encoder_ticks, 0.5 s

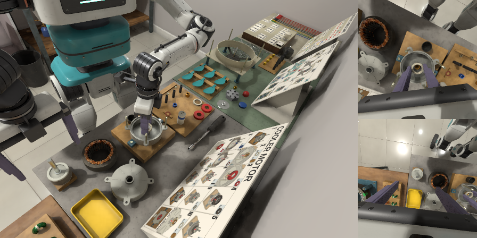R joints 101 58 -97 102 96 -91 32, 459 -300 170, 0 0 -100, -20 98 0, 128. L joints 74 11 -82 87 74 -93 119, 445 -7 65, 0 0 -100, -69 72 0, 41. Torso joints 375. Base. Camera 815 -254 654, -43 48 -76, 62 77 13
3196,2707,940,3210,3139,1018,2418,128,2892,2168,1111,3036,2892,985,3398,41,375,0,0,2048

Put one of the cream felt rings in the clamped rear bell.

3196,2707,940,3210,3139,1018,2418,128,2881,2163,1104,3023,2884,994,3391,31,375,0,0,2048
